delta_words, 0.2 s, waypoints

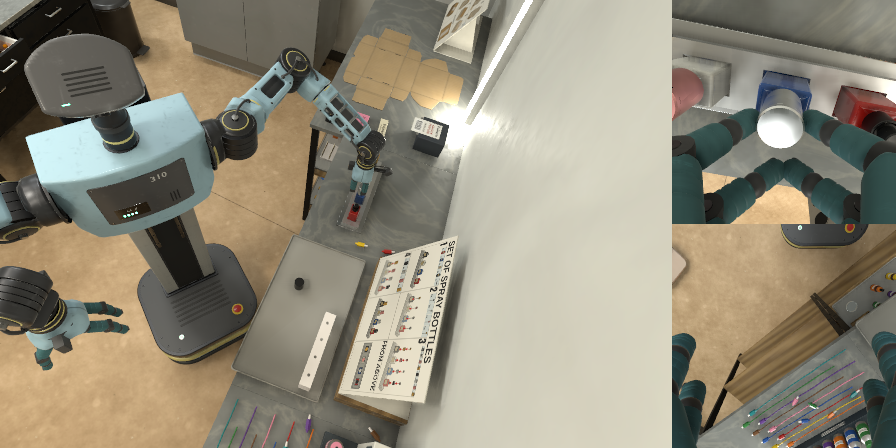R -369 799 190, 0 100 0, 85 0 52, 112, tips 19 -66 131, 19 66 131, -19 66 131, -19 -66 131. L 215 1099 792, 0 100 4, -15 4 -99, 24, tips 18 18 131, 19 -22 131, -19 -6 127, -19 6 127. Base. Camera 1198, 11 86 50, 99 -13 0

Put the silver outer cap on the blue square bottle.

R right 0 tipaway 0 L up 1 open 6t500504500i500496500m500496500r500504500 B500500500
